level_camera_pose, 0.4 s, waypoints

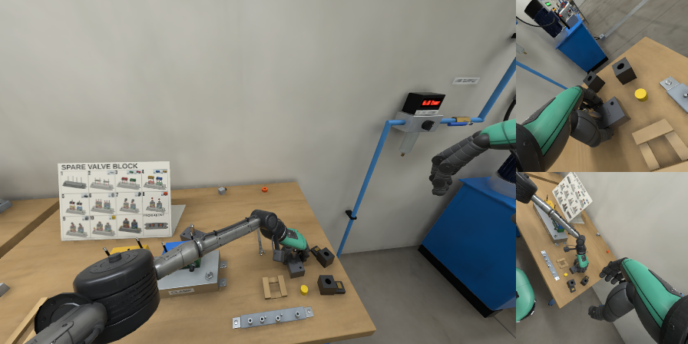R 301 157 190, 0 100 -1, -60 1 80, 62, tips 15 8 124, 21 85 125, 4 85 125, -13 85 122, -28 88 109. L 123 576 372, 0 100 0, -99 0 -17, 40, tips 16 -20 124, 20 -75 125, 4 -75 125, -13 -75 122, -28 -74 109. Base. Camera 602, 0 52 85, 100 -1 0
R575539298500600499440501580062t500500500i500500500m500500500r500500500l500500500 L531644343500600500401500483040t500500500i500500500m500500500r500500500l500500500 B500500500

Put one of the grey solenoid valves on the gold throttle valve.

L526634342500600499402500482025t503463487i500522495m500510498r501505499l501502500 B500500499
